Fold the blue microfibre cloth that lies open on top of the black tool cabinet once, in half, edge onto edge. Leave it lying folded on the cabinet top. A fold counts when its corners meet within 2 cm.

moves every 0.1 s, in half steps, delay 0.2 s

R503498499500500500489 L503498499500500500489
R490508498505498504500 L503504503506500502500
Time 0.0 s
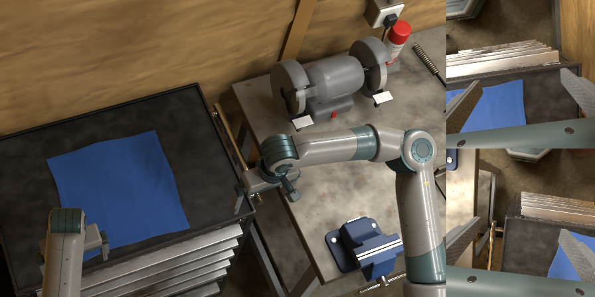C562 R566900417500600500407500462128e648848431 L455912375500600500408500462128e466837290

R470524498512494507474 L502516510513500505480
R448544500522488514500 L501528518524502510500
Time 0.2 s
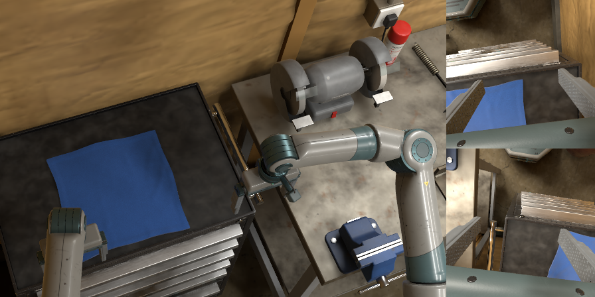C562 R566900417500600500407500462116e648848431 L455912375500600500408500462117e466837290

R430558501529484519484 L501538524531502513484
R419566501532482522500 L501544529535502515500
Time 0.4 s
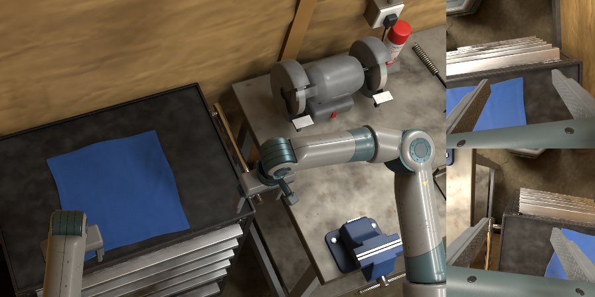C562 R563902417498600504408499460100e648848431 L455914376498600504407500462101e466838289

R415568501534482523485 L504544532540502514485
R412568502536482524500 L503544534540502514500
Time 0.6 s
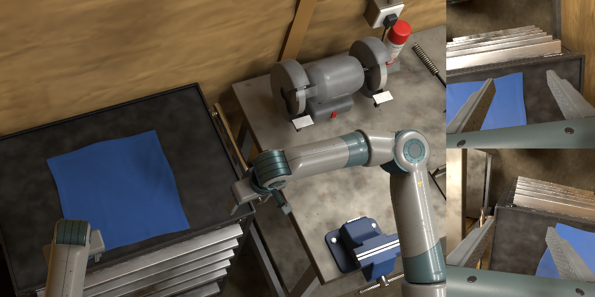C562 R557908418492599512410498456084e645849431 L454918378494599513407500462084e464841285

R412568502536482524484 L503544534540502514484
R413568500536482524500e444528494 L503542534540502514500
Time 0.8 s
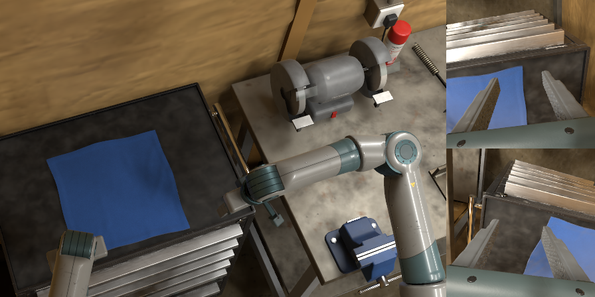C562 R549914418485597521413498451069e641851431 L454922381490597524407500463069e462844281

R411568500536480524484e442532493 L506542533540502514484
R411566500536480524500e440536492 L506542533540502514500
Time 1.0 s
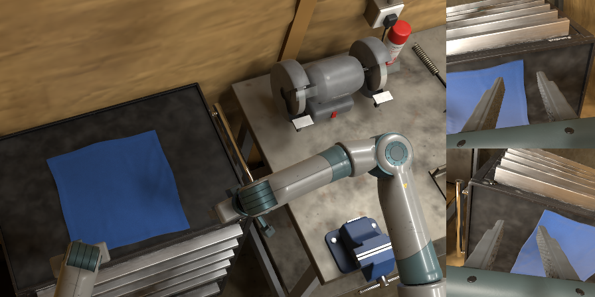C562 R542919418478593530415497447053e636854430 L454926384486593534407500463053e461849277

R411566500535480525490e437544491 L505542530540502514490
R419560496531482524500 L505536528536502513500
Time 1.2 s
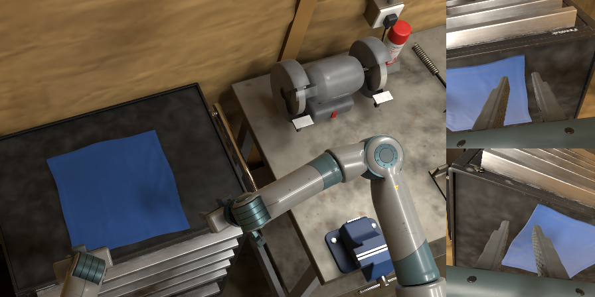C562 R534925419471588538419498442037e632856430 L454930386483588544407500464037e459854273

R430550497528484521500 L505530524531502513500
R452534495520488515500 L506518518522502509500
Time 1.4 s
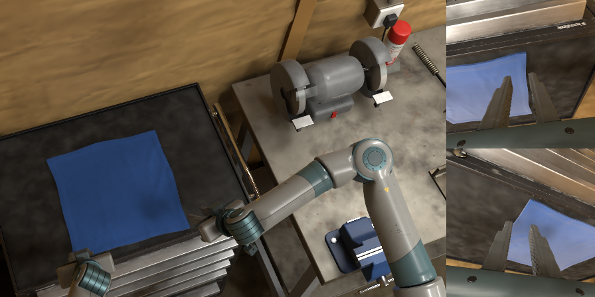C562 R527931419463582544422499437027e626859429 L454933389479582554407500464027e457860270

R475518498 L505510509513502505500
hold
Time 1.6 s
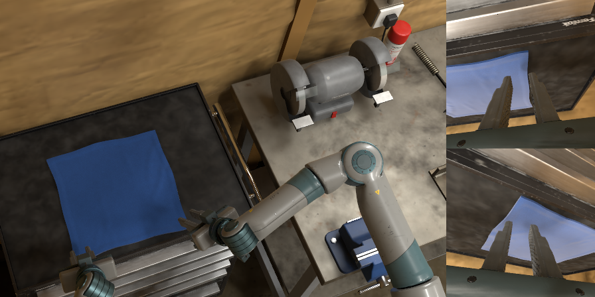C562 R521935418457576549425500434027e622863428 L454936391477576561406500465027e455867268

hold
hold
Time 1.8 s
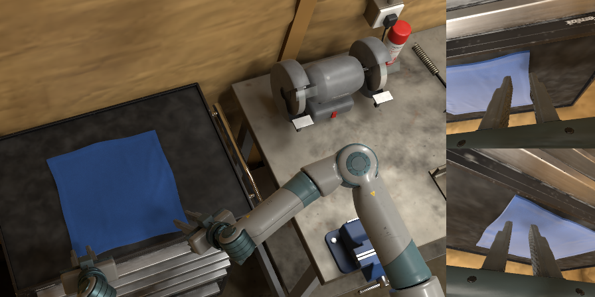C562 R518937418454574550426500432027e620865428 L454937392476574563406500465027e454870267

hold
hold
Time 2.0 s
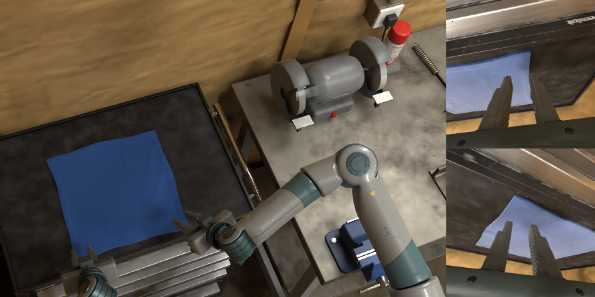C562 R518937418454573550426500432027e619865428 L454937392476573564406500465027e454871267

hold
R504496500 L505496498
L506494496
hold
R504496500
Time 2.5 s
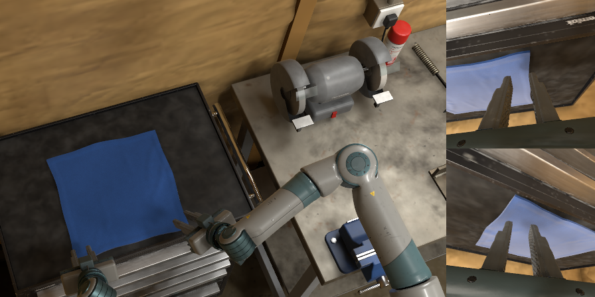C562 R518937418454573550426500432027e619865428 L454937392476573564406500465027e454871267

hold
hold
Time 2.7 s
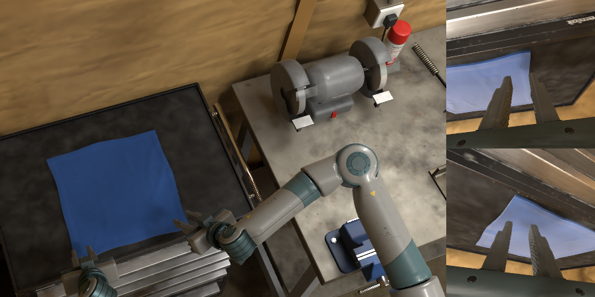C562 R519937418454573550426500432027e620865428 L455937392476573564406500465027e454871267

R503502499502500501500 L503500499504500502500
R502518501508502506500 L501516503515500506500
R501536503516502513500 L498534504528500510500
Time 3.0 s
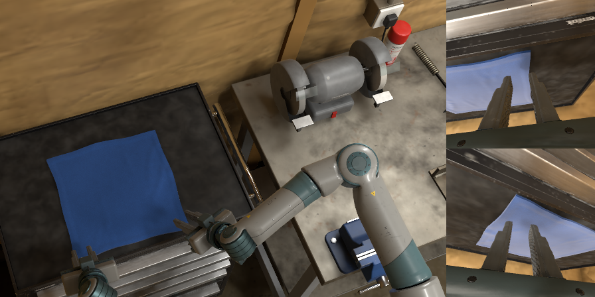C562 R519937418454573550426500432027e620865428 L455937392476573564406500465027e454872267

R498544504521502517500 L498544504536500513500
R497546501520500519500e481546503 L498544504536500513500
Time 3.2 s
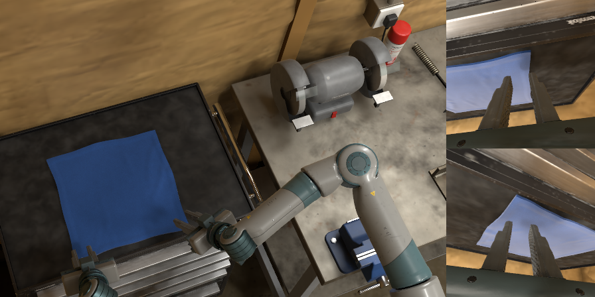C562 R519937419453572551426500433027e619866428 L455937392476571566406500465027e454874266

R500538500 L502536501527500509500
R503532499508500508493 L506530500515500506493
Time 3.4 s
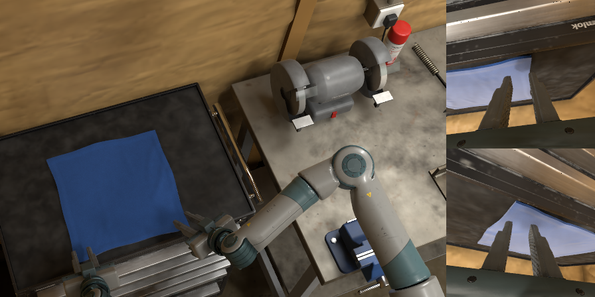C562 R518941419450567555426500433027e618869428 L454941392473564572406500465027e453885262

R502520496 L509518499
R498510495502500501492 L510508502502500501490
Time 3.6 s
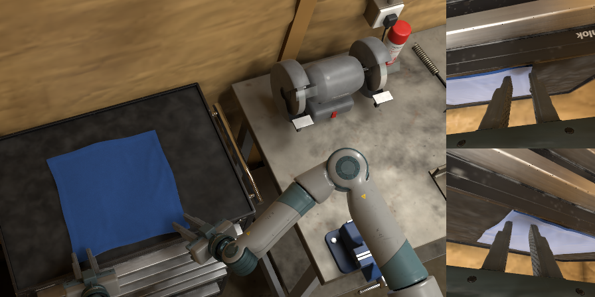C562 R518945419447562558426500433027e616873428 L454945393471557577406500465027e454894259

R495506491 L513506501500500500492
R493506491498500499495 L513506501498500499492
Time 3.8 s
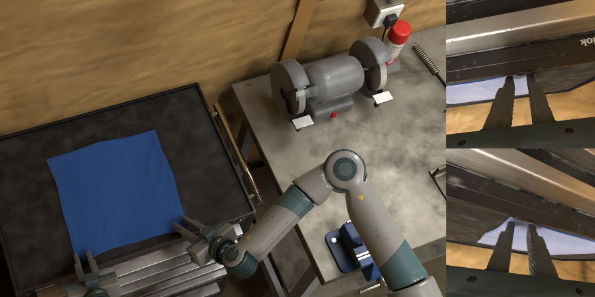C562 R518947419447560559426500433020e616874428 L454947393471554579406500465020e454895259

R491506490 L513504501
R493506491 L513504501498500499497
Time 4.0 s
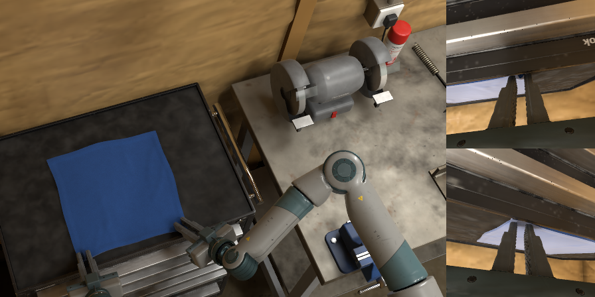C562 R518947419446559560426500433012e615875428 L455947393470553579406500465013e453893260

hold
R498506495 L506504500
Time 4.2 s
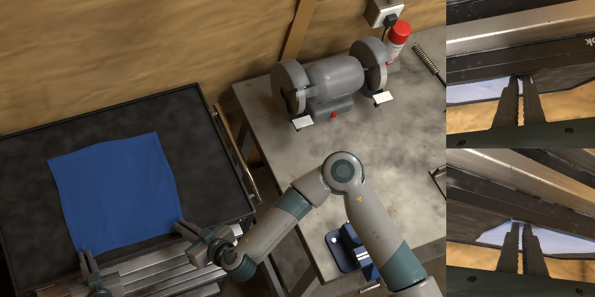C562 R517947418446559560426500433006e614875428 L456947394470553579406500465007e453891261

hold
hold
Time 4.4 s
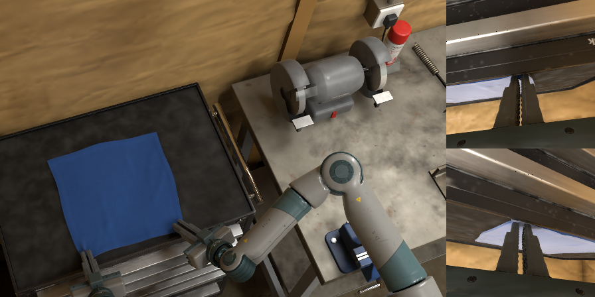C562 R516947418446559560425500433006e613875427 L457947394470553579406499465004e453890261

L503504499497500497490
hold
